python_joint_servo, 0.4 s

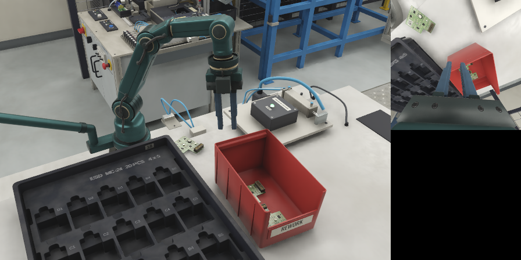R joints -45 17 62 -6 94 81, 261 166 152, 17 1 -99, 59 80 11, 21. Camera 893 -258 712, -70 37 -61, 47 88 0
arm.servo_j([-0.784, 0.294, 1.082, -0.113, 1.636, 1.414])
arm.gripper.move(0.021)

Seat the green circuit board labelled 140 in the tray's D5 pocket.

arm.servo_j([-0.873, 0.044, 1.660, -0.044, 1.399, 1.868])
